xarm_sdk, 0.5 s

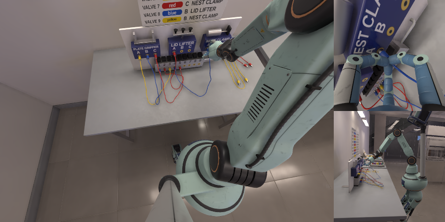R 567 -145 163, 73 -2 -68, -68 3 -73, 1, tips 0 -8 131, 8 2 134, -8 2 134. Base. Head -9 68. Camera 28 201 661, 37 -6 -93, -16 -99 0
arm.set_servo_cartesian([566.6, -145.1, 163.4, -132.7, 0.1, -92.0])
arm.set_gripper_position(5)
arm.move_thumb(0.0, -8.5, 130.6)
arm.move_index(8.0, 1.6, 133.8)
arm.move_middle(-8.3, 1.9, 133.7)
base.move(0.0, 0.0, 0.0)
head.move(-9.2, 68.1)

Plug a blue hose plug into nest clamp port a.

arm.set_servo_cartesian([565.2, -145.5, 163.4, -132.8, 0.1, -92.1])
arm.set_gripper_position(157)
arm.move_thumb(0.0, -19.8, 132.9)
arm.move_index(18.2, 10.5, 132.2)
arm.move_middle(-18.0, 10.8, 132.1)
base.move(-0.1, 0.0, 0.0)
